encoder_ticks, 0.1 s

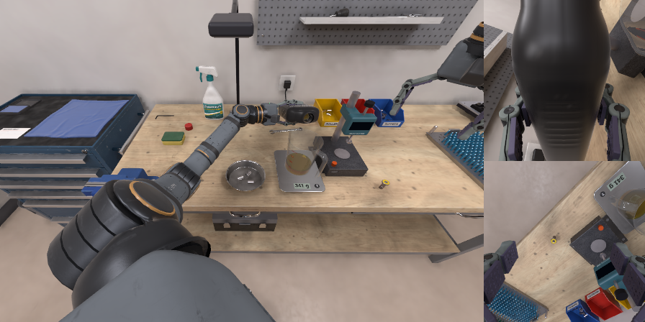R joints 111 -22 2 8 -112 24, 608 19 351, -1 0 -100, 0 100 0, 106. L joints 26 37 71 106 -46 43, 711 359 186, 85 -52 -8, -26 -29 -92, 56. Torso joints 745. Camera 112 60 579, 48 49 -73, 71 -70 0
3306,1796,2076,2140,779,2320,106,2347,2473,2861,3256,1530,2534,56,745

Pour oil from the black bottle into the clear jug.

3312,1796,2066,2142,784,2319,106,2347,2472,2860,3242,1519,2616,47,745
